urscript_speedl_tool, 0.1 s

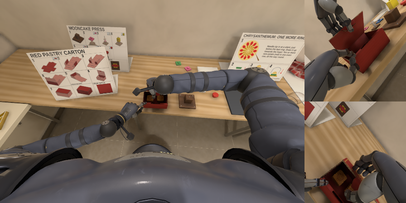R -3 483 334, 0 100 2, -30 -2 95, 47, tips 15 16 124, 21 79 126, 4 78 125, -12 78 122, -27 80 110. L -84 577 261, 25 89 37, -48 45 -75, 0, tips 32 -78 95, 29 -112 121, 5 -40 64, -10 -38 59, -22 -38 55. Base. Camera 615, 0 87 50, 100 0 0

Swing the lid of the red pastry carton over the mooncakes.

speedl(in_tool([0.007, -0.034, 0.057, -0.49, 0.05, -0.26]), a=5) # right
rq_move(133) # right
set_thumb([0.000, 0.000, 0.000]) # right
set_index([0.000, 0.000, 0.000]) # right
set_middle([0.000, 0.000, 0.000]) # right
set_ring([0.000, 0.000, 0.000]) # right
set_little([0.000, 0.000, 0.000]) # right
speedl(in_tool([0.000, 0.000, 0.000, 0.00, 0.00, 0.00]), a=5) # left
rq_move(255) # left
set_thumb([0.000, 0.000, 0.000]) # left
set_index([0.000, 0.000, 0.000]) # left
set_middle([0.000, 0.000, 0.000]) # left
set_ring([0.000, 0.000, 0.000]) # left
set_little([0.000, 0.000, 0.000]) # left
set_base([0.000, 0.000, 0.00])
